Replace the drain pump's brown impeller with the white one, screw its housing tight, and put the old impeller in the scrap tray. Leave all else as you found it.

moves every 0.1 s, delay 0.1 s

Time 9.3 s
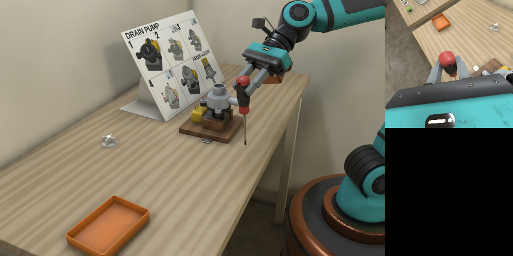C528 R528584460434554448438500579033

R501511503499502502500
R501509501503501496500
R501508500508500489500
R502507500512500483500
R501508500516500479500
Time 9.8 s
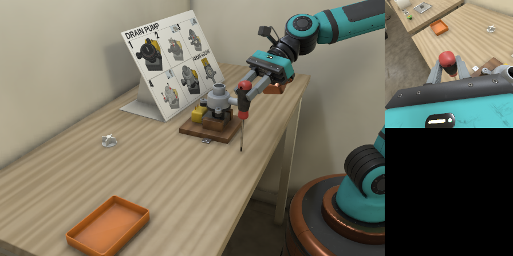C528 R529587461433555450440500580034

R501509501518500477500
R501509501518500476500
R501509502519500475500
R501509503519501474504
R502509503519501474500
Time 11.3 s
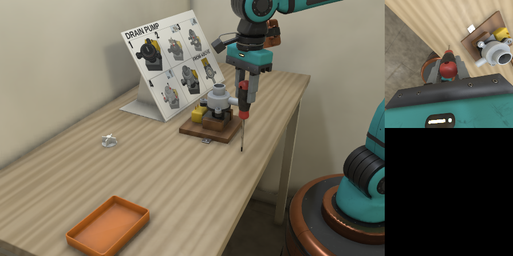C528 R531591463498600499441500581032

hold
hold
R501505501501500499490
R501501501
R501492501
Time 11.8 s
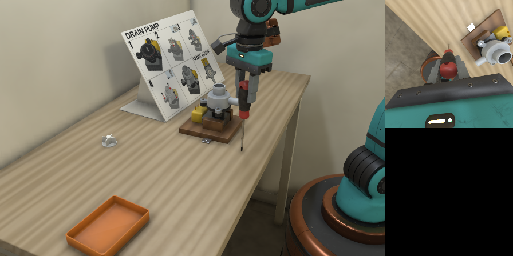C528 R532591463500600500441500580032

R501481501
R499465503500502500500
R497452506500504500500
R492444512500508500500
R487440518500510500500
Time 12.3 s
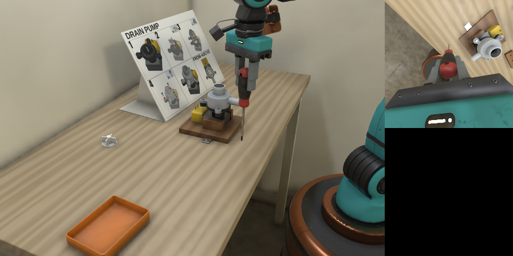C528 R530579465500600500443500582032

R479442526500513500500
R474448533500514500500
R470462538500514500500
R470478538500512500500
R475496533500509500500
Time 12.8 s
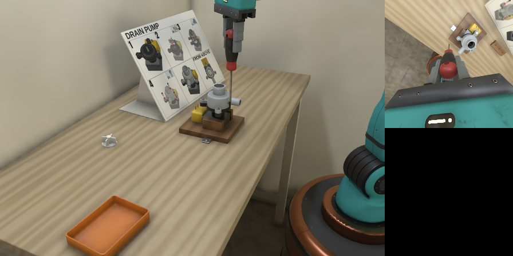C528 R520561477501600500459501591032

R482509525501507500500
R490516515
R496517508
R500512503500501501500
R501508501
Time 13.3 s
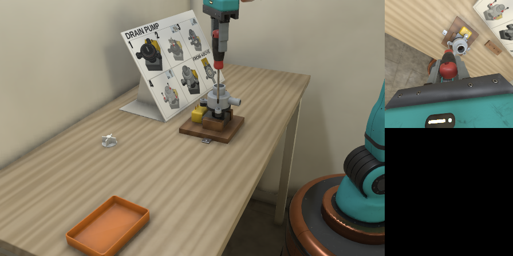C528 R515566483501600500464500593032

hold
hold
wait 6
R503500500
R504502501
R505506501
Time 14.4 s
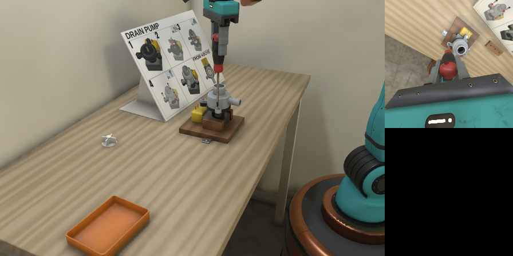C528 R516567483500600500465500594032

R503510501500496500500
R502509500500477500500
R501506500500455500500
R501505500500438500500
R501505500500430499500
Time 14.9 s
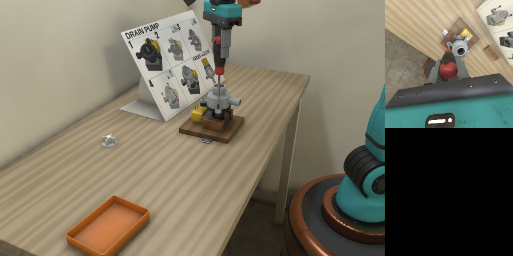C528 R516569483499600500441500581032

R501505500500427499500
R501505500500426500500
R502504500500425500500
R502504500500425500500
R501504500500425500500
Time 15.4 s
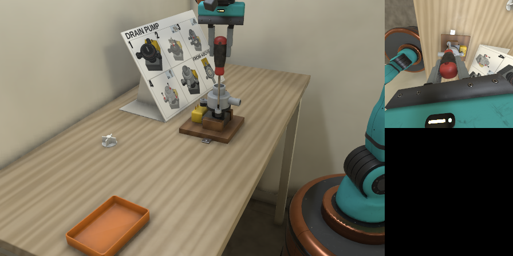C528 R516569483500600500400500495032

R501504500500426499500
R501504500500426499500
R501504500500425499500
R502504501500425499500
R502504501500425499500
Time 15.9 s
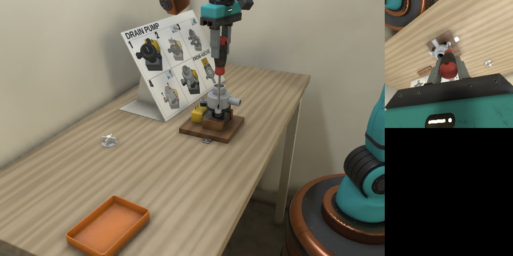C528 R516569483500600501452500412032

R502504501500426499500
R501504501500426499500
R501504500500426499500
R501504500500425499500
R501504500500425499500
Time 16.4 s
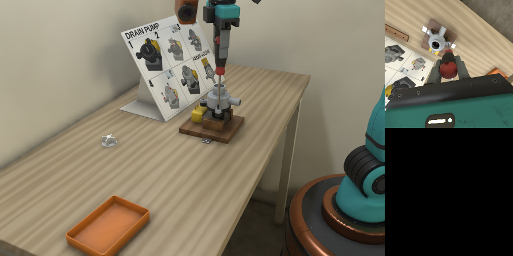C528 R516569483499600500548501412032

R501504500500425499500
R501504501500426499500
R501504501501426499500
R501504500501425499500
R501504500501425499500
